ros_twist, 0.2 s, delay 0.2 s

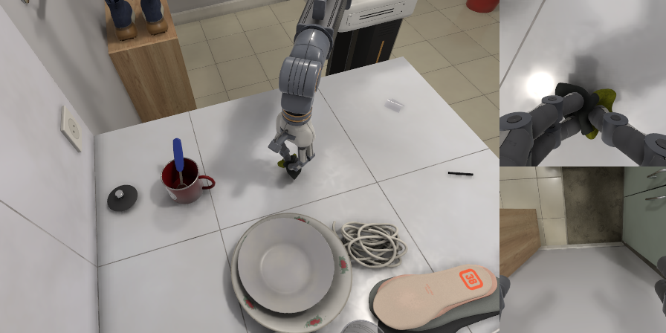R 668 46 257, 0 0 -100, 0 100 0, 126, tips 0 -75 146, 12 74 147, -12 74 147. L 408 653 59, 2 3 -100, 50 -87 -1, 5, tips 0 14 145, 12 -8 147, -12 -8 146. Camera 599 1068 696, -12 -56 -82, -96 29 -6

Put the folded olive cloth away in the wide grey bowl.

right_twist: {linear: {x: 0.000, y: 0.000, z: 0.000}, angular: {x: 0.00, y: 0.00, z: 0.00}}
right_gripper: {position: 0.126}
right_thumb: {thumb_x: 0.000, thumb_y: 0.000, thumb_z: 0.000}
right_index: {index_x: 0.000, index_y: 0.000, index_z: 0.000}
right_middle: {middle_x: 0.000, middle_y: 0.000, middle_z: 0.000}
left_twist: {linear: {x: 0.077, y: 0.185, z: 0.083}, angular: {x: 0.38, y: -0.43, z: 0.43}}
left_gripper: {position: 0.000}
left_thumb: {thumb_x: 0.000, thumb_y: 0.000, thumb_z: 0.000}
left_index: {index_x: 0.000, index_y: 0.000, index_z: 0.000}
left_middle: {middle_x: 0.000, middle_y: 0.000, middle_z: 0.000}
